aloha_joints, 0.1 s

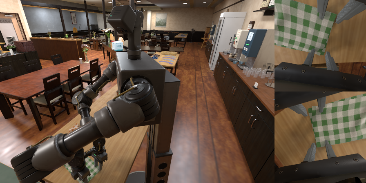R joints 55 -7 -115 92 -62 -44 142, 295 53 28, 14 13 -98, 68 -73 0, 31. L joints 69 12 -126 97 -51 -25 35, 373 124 27, 0 0 -100, -68 73 0, 36. Torso joints 916. Base. Camera 161 645 841, -17 -88 -45, -98 19 0
[1.204, 0.211, -2.195, 1.688, -0.899, -0.433, 0.619, 0.32, 0.964, -0.117, -2.012, 1.599, -1.087, -0.763, 2.475, 0.28, 0.916, 0.000, 0.000, 0.000]

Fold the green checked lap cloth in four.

[1.176, 0.222, -2.162, 1.667, -0.917, -0.444, 0.590, 0.35, 0.957, -0.114, -2.021, 1.586, -1.064, -0.765, 2.454, 0.28, 0.915, 0.000, 0.000, 0.000]
